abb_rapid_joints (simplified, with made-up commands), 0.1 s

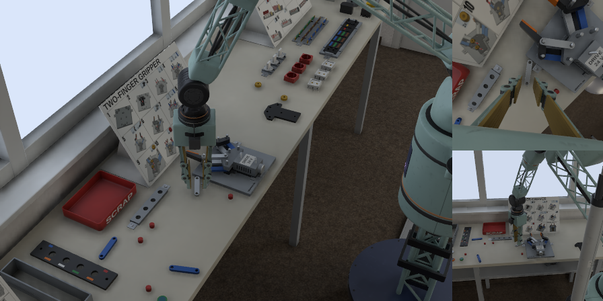R joints -32 51 104 0 25 93, 687 404 853, 0 0 -100, -88 -48 0, 34. Torso joints 192. Base. Camera -1 1554 2105, 35 -68 -65, -89 -46 0
MoveAbsJ [-31.6,50.6,104.3,0.0,25.1,92.9], v10, fine, tool0;
g_MoveTo 34.5;
Set_torso [192.3];
Set_base [0.0,0.0,0.0];

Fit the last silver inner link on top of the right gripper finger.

MoveAbsJ [-31.6,50.9,104.2,0.0,24.9,92.9], v20, fine, tool0;
Set_base [0.0,-0.1,0.0];
